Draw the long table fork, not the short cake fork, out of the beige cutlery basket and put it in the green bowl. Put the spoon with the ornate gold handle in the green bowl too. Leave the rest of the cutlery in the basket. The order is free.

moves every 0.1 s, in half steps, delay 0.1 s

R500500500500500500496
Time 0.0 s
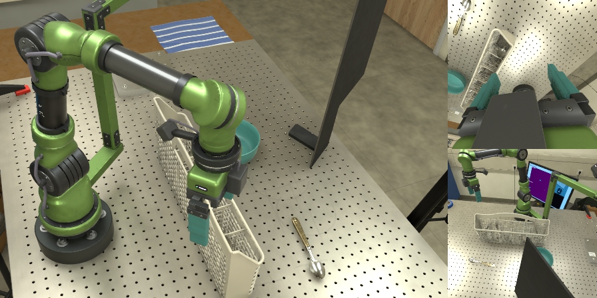C542 R504649379500600500461500408094e438595420

R501502507499496502500
R502508520500492504489
R505514536501484509500
R507518552499478513492
R509522562498472516500
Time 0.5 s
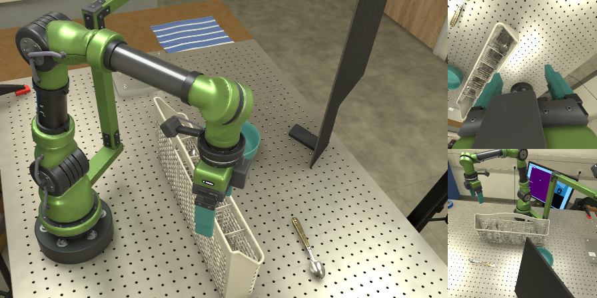C542 R505651385495600500469498405076e438595420

R512524567498470516491
R512524567498470516500
R509522568500470517493
R510526567500470517500
R510532560500470517495
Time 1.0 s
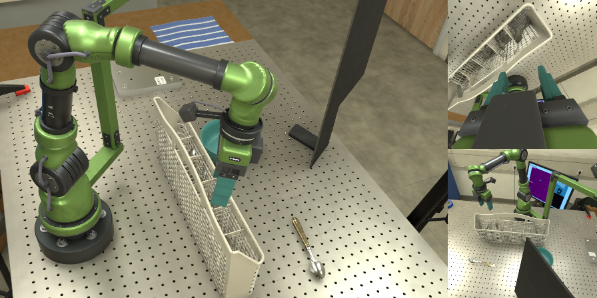C542 R508658405479598494500493400059e444596422

R507540552500470517500
R505546545498470516500
R505550536498472514500
R501554524499474513500
R499552513500478511500
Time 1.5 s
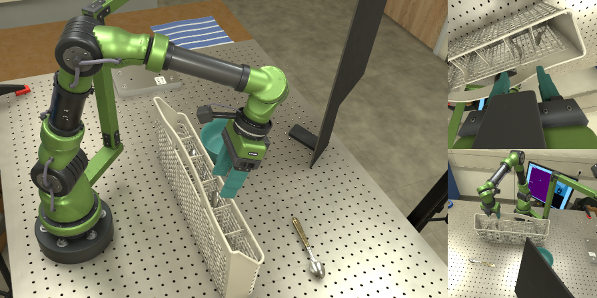C542 R509669415468594486525494403054e451597422

R500542504501484509503
R500524500500492504500
R500510500
hold
R500500500500500500503
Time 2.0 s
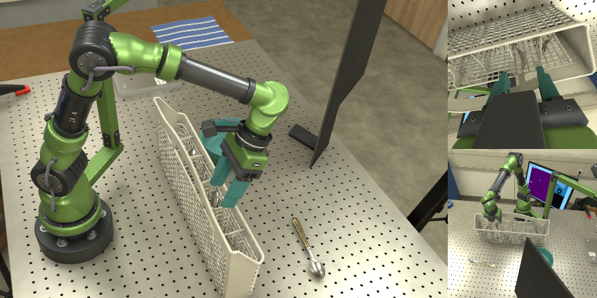C542 R509677416465592482535495407055e456599422

R501500498500500500495
hold
hold
R500500500500500500494
R498506499498498495500
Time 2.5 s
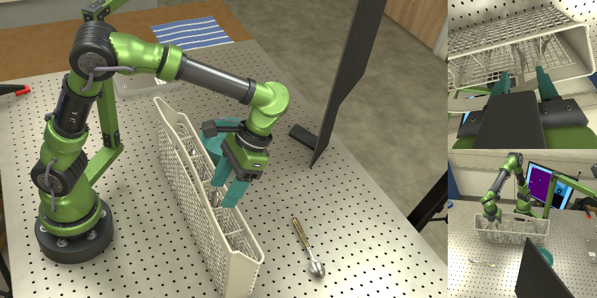C542 R509677416465592482535495407046e456599422

R496514498494498489489
R493520497490496481500
R491526494488494476490
R491530494489492474500
R491532494489494478500
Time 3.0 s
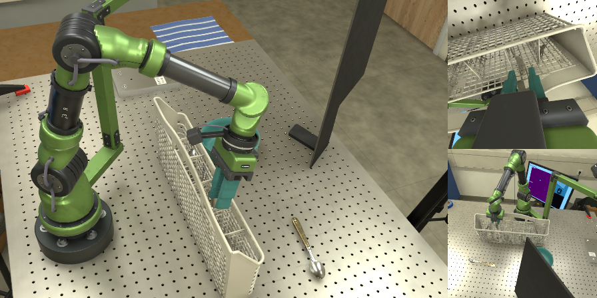C542 R507683415483595473538481409025e447596424

R492530493493496486500
R493528491495498491500
R495526491
R497522492501500498503
R498512495
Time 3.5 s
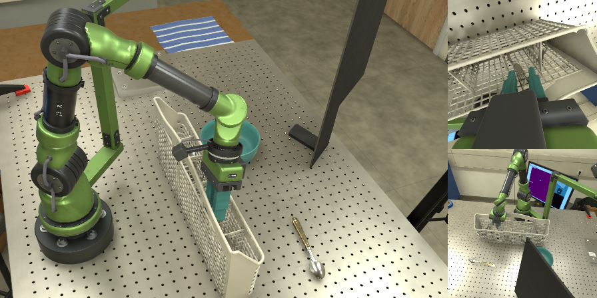C542 R506690413491595469538475411025e445596425

R499504497500500500500
hold
R500500500500500500472
hold
hold
hold
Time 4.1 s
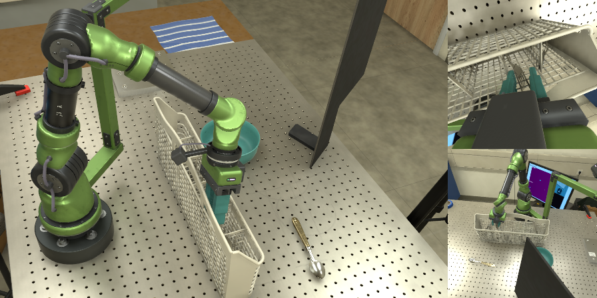C542 R506691413491595469537475411028e445596425

hold
hold
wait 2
R500482500
R502458501
R504430502
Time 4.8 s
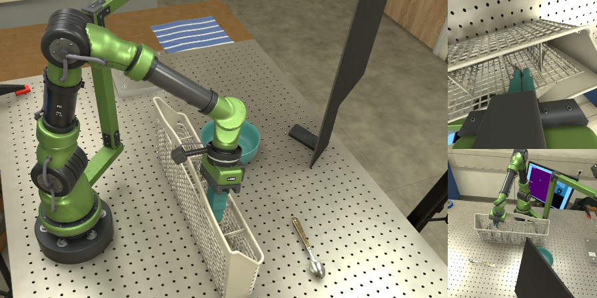C542 R506689413491595469537475411005e444596425

R504410502
R502400501
R502396501
R501394503
R503402508502498501500
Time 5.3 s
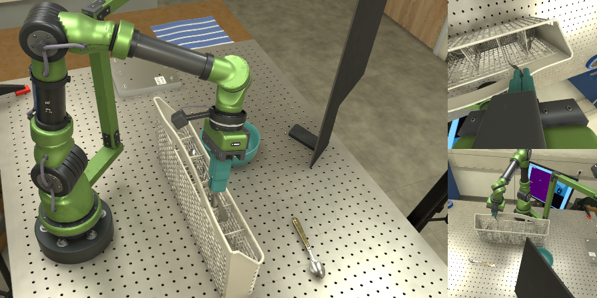C542 R506666413491595469538475411005e436594426

R511436532511490505500
R515476558521482506500
R521518571527478507500
R522544574528476505500
R519556575528476505500
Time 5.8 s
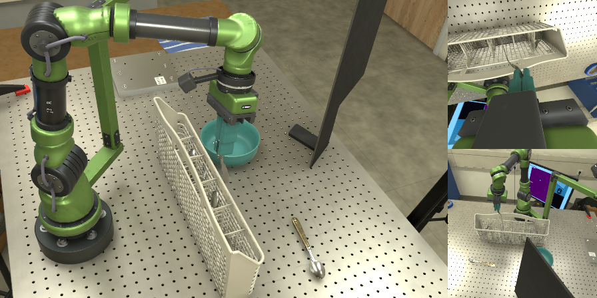C542 R510654426490598484550491414005e439595426

R517558576530478506500
R516558578529478508500
R516556578529476508500
R517554576530476506500
R517552576530478506500
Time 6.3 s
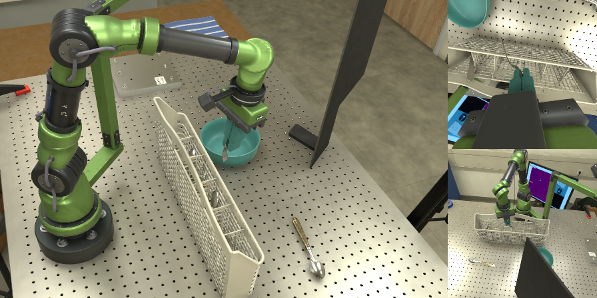C542 R514668444485599505566514426005e448597426

R517552574528478505500
R519552575528478505500
R519554575530478506500
R519556577530478506500
R516554571528478505500
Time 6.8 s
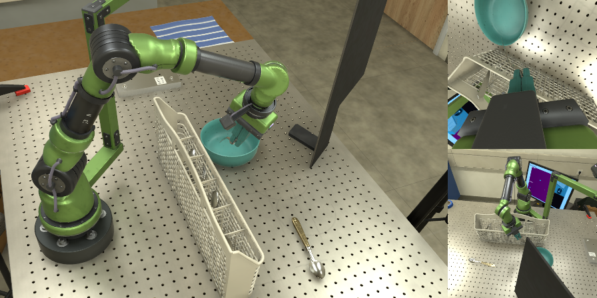C542 R519683465475593527578536448005e464603425

R513546564526480504500
R511534548521484502500
R507524531513490501500
R504512517506496500500
hold
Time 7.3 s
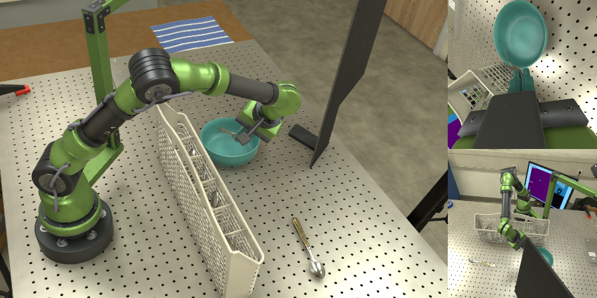C542 R522694480466585541583547470005e478613425

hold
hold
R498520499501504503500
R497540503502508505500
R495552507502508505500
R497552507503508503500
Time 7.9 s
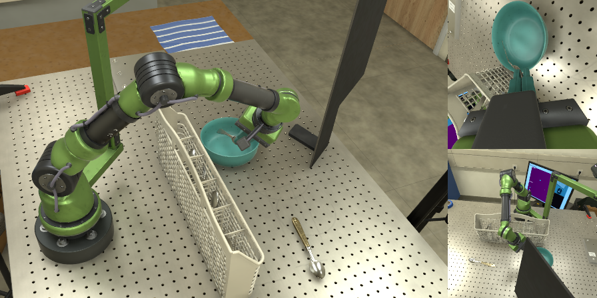C542 R522699481466584543581549469005e480615424

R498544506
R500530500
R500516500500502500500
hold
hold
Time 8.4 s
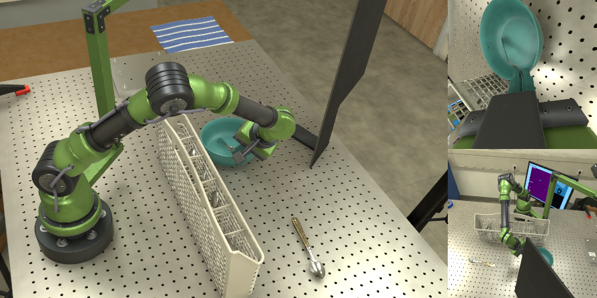C542 R521708482466582546579551466001e484618424

hold
R500500500500498500525
hold
hold
hold
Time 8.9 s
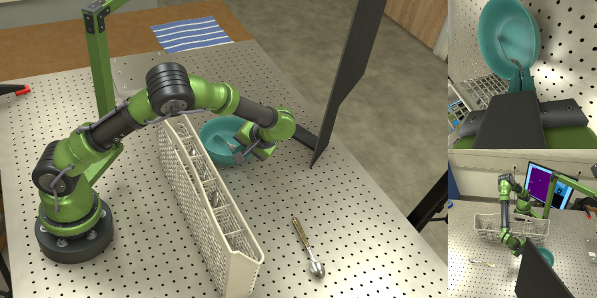C542 R521709482466582545579551467013e484618424

hold
hold
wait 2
R504482495
R509462489
R519446473497496497500
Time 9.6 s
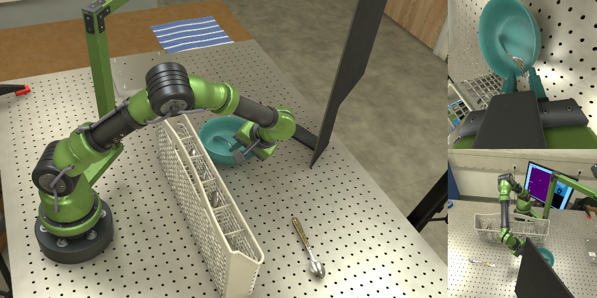C542 R522707482466582545579551467026e484618424

R530444458494492493503
R537472442492484488500
R544506429488476482506
R546524424487474479500
R546526424487472479508
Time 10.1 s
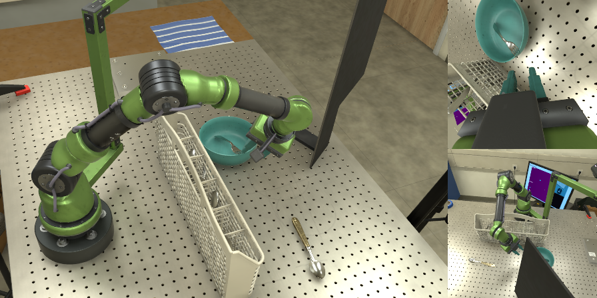C542 R530699469469588536587542473026e482616422

R549528423486472481500
R551528423487474479500
R549528423485474479500
R546526424485474479505
R549526423487474479500
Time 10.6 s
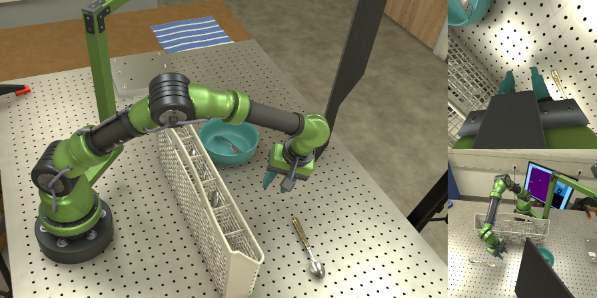C542 R543706448480596518597522493034e486621419

R551524423487474479500
R548524429487474479500
R543522436489476480503
R533516451491482485500
R522510466493488491500
